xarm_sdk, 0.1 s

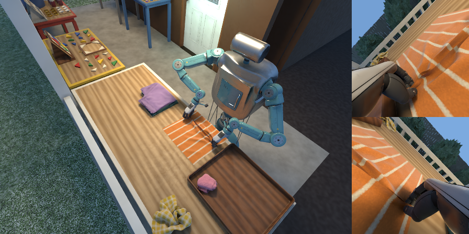R 392 -136 814, 2 0 -100, 100 -4 2, 3, tips 16 38 122, 20 54 124, 4 58 122. L 393 176 813, 2 0 -100, -100 5 -2, 1, tips 16 -39 122, 20 -55 124, 4 -56 123. Base. Camera 1086 535 1970, -41 -49 -77, -80 60 4
right.set_servo_cartesian([391.8, -136.3, 813.7, 178.9, 0.0, 87.7])
right.set_gripper_position(30)
right.move_thumb(15.6, 37.8, 121.7)
right.move_index(19.7, 54.0, 123.7)
right.move_middle(4.3, 58.4, 122.4)
left.set_servo_cartesian([392.9, 176.4, 813.4, -179.1, 0.1, -92.7])
left.set_gripper_position(11)
left.move_thumb(16.3, -39.4, 121.8)
left.move_index(20.1, -55.0, 123.7)
left.move_middle(4.1, -56.3, 123.1)
base.move(0.0, 0.0, 0.0)

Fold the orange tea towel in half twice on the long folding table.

right.set_servo_cartesian([391.7, -137.5, 809.4, 179.2, 0.2, 87.7])
right.set_gripper_position(0)
right.move_thumb(18.0, 55.0, 115.5)
right.move_index(19.7, 39.0, 117.7)
right.move_middle(4.3, 55.4, 121.4)
left.set_servo_cartesian([392.7, 176.9, 808.7, -179.5, 0.2, -92.6])
left.set_gripper_position(0)
left.move_thumb(18.3, -57.4, 114.8)
left.move_index(20.1, -41.0, 118.7)
left.move_middle(4.1, -51.7, 121.7)
base.move(-0.2, 0.0, 0.0)
